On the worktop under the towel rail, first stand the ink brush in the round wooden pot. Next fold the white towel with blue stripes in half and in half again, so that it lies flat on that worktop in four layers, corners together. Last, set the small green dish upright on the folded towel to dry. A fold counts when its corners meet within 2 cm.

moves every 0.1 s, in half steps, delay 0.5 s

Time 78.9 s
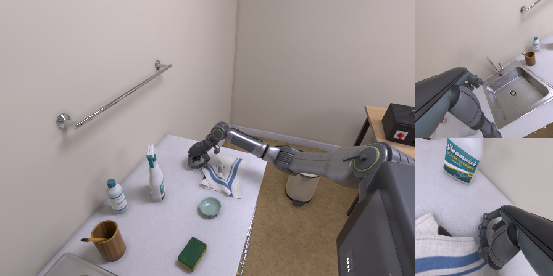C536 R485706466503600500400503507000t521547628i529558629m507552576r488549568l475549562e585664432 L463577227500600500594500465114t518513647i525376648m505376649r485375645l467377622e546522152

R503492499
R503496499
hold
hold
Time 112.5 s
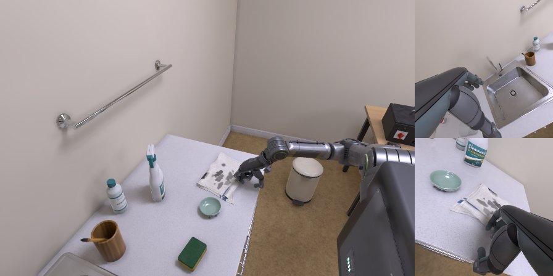C536 R546701431509599487412514545028t520524628i519588629m507552589r488548578l475546571e649654433 L463577227500600500594500465114t518513647i525376648m505376649r485375645l467377622e546522153

R446458524516504512500
R442466526515504509500
R452476522512504507500
R474486512
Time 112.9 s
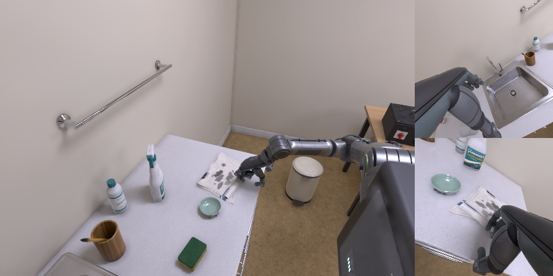C536 R546697431507599489411512545028t520524628i519588629m507552589r488548578l475546571e650651435 L464577227500600500594500465114t518513647i525376648m505376649r485375645l467377622e546522153

R490492506505502503500
hold
R501496498502500501500
R501498498
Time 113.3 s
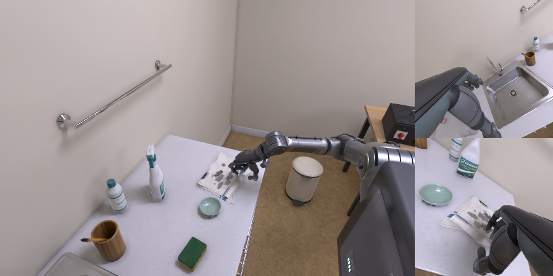C536 R538691434502600496412503547028t520524628i519588629m507552589r488548578l475546571e645651437 L464577227500600500594500465114t518513647i525376648m505376649r485375645l467377622e546522153

R498500496499500497500
R479510485494506490500
R458522473488510481500
R446538466481514470500
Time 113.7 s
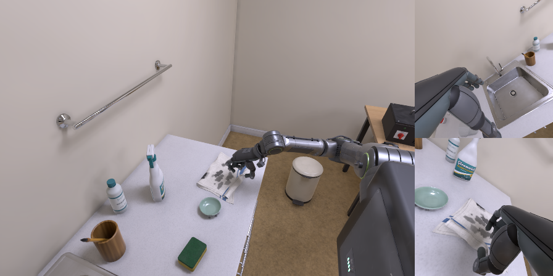C536 R535689436500600500412500548028t520524628i519588629m507552589r488548578l475546571e641654437 L464577227500600500594500465114t518513647i525376648m505376649r485375645l467377622e546522153

R449550468479514464500
R466552475482510468500
R486548485486506477500
R503534490
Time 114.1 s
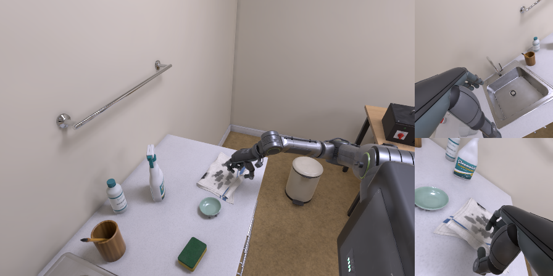C536 R533690435503600498413503550028t520524628i519588629m507552589r488548578l475546571e638656436 L464577227500600500594500465114t518513647i525376648m505376649r485375645l467377622e546522153

R512520491
R518508490
R517502487
R516498489
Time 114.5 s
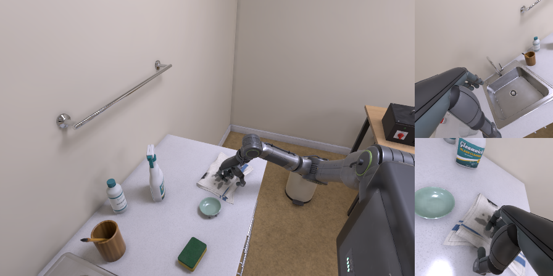C536 R526699430521597486420525554028t520524628i519588629m507552589r488548578l475546571e615674427 L463577227500600500594500465114t518513647i525376648m505376649r485375645l467377622e546522153

R515494490
R511486493
R508480495
R508478495
